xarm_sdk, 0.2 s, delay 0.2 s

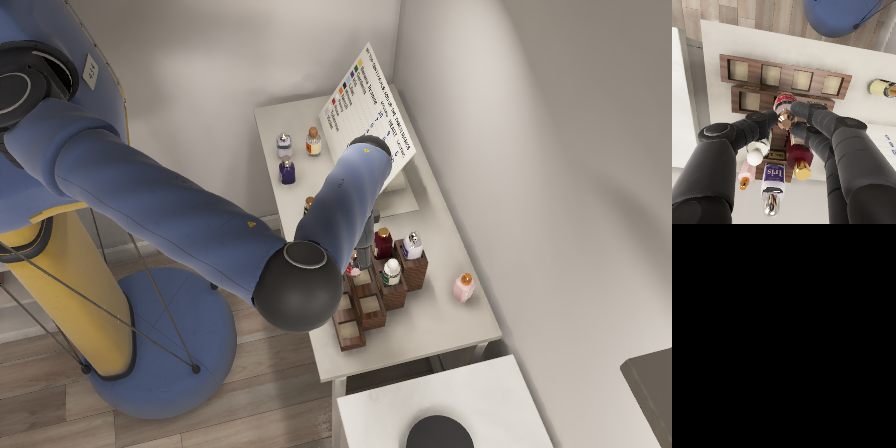R 624 -335 188, -1 1 -100, -9 100 1, 15, tips 0 -19 176, 15 17 178, -15 19 178. Base. Camera 383 -1058 1456, 14 54 -83, 97 -25 1
arm.set_servo_cartesian([623.9, -334.6, 187.6, 179.4, -0.4, -175.0])
arm.set_gripper_position(84)
arm.move_thumb(0.0, -19.4, 176.3)
arm.move_index(15.2, 17.4, 177.9)
arm.move_middle(-15.2, 18.8, 177.9)
base.move(0.0, 0.0, 0.0)

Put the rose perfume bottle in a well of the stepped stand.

arm.set_servo_cartesian([648.4, -335.8, 170.6, 179.6, -0.2, -175.0])
arm.set_gripper_position(3)
arm.move_thumb(0.0, -9.8, 173.0)
arm.move_index(15.2, 10.5, 175.7)
arm.move_middle(-15.2, 11.4, 175.8)
base.move(-0.1, -0.1, 0.0)
